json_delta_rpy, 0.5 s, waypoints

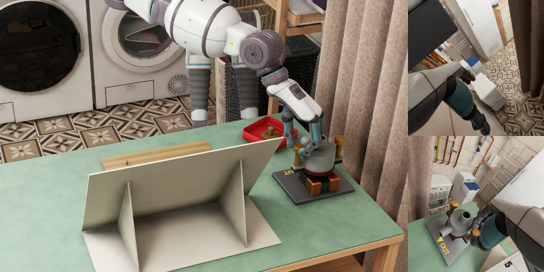R 880 44 140, 0 0 -100, 74 67 0, 18, tips 20 38 153, 34 77 155, 9 78 154. L 572 776 199, 0 0 -100, -100 0 0, 119, tips 21 13 152, 30 -130 154, 6 -130 154. Camera 2231 -368 1035, -84 11 -53, 12 99 2

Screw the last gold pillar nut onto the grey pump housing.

{"right": {"position": {"x": -0.8, "y": 1.0, "z": -0.6}, "rotation": {"roll": 0.2, "pitch": -0.2, "yaw": -42.7}, "grip": 0.01, "thumb": {"thumb_x": 3.7, "thumb_y": 21.3, "thumb_z": -7.6}, "index": {"index_x": -2.1, "index_y": -11.2, "index_z": -4.3}, "middle": {"middle_x": -0.9, "middle_y": -7.9, "middle_z": -3.1}}, "left": {"position": {"x": -0.4, "y": 0.1, "z": -0.6}}}
